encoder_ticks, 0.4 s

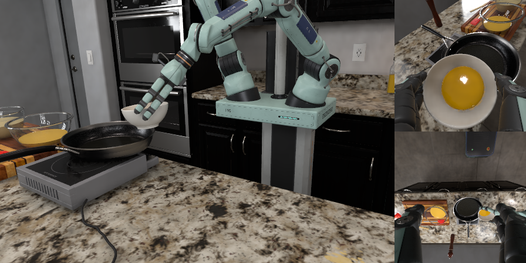R joints -13 11 2 52 -78 139 -134, 519 -328 1506, 21 -2 -98, 8 100 0, 152, tips 0 -92 177, 15 90 178, -15 90 178. L joints -30 53 -19 68 19 35 27, 821 -104 1143, 49 -47 -73, -75 -65 -9, 142, tips 0 82 179, 15 -83 179, -15 -83 179. Torso joints 591. Camera 1535 627 1371, -77 -57 -30, -59 81 -4
1895,2176,2073,2643,1159,3626,518,152,0,-92,177,15,90,178,-15,90,178,1701,2656,1836,2821,2268,2445,2353,142,0,82,179,15,-83,179,-15,-83,179,591

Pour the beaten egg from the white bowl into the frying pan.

1913,2169,2067,2635,1173,3608,511,152,0,-92,177,15,90,178,-15,90,178,1638,2698,1770,2766,2219,2481,2406,127,0,58,183,15,-61,183,-15,-62,184,591
